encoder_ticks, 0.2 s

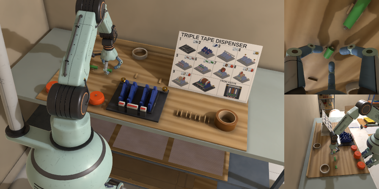R joints -10 47 87 -2 39 9, 539 99 19, 0 0 -100, 100 4 0, 47, tips 0 -33 137, 26 15 132, -26 15 132. Torso joints 280. Base. Camera -612 -445 1035, 69 21 -69, 32 -95 3
1935,2579,3036,2025,2494,2153,47,0,-33,137,26,15,132,-26,15,132,280,0,0,2048

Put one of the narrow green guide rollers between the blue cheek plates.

1935,2579,3036,2026,2494,2153,48,0,-32,133,28,17,133,-28,16,132,280,0,0,2048
